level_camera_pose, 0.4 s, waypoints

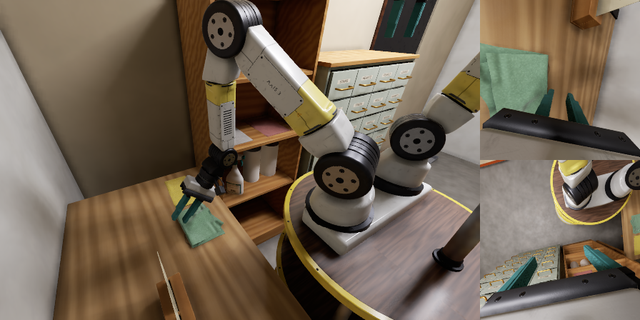R 532 14 828, 0 100 0, -86 0 -51, 110. L -196 550 511, -56 77 -32, -72 -63 -28, 30. Camera 1363, 1 53 85, 100 -1 0
R633503457500600500414500449110 L451638378444577468428437472030

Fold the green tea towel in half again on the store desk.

L449632385464592485407463497035
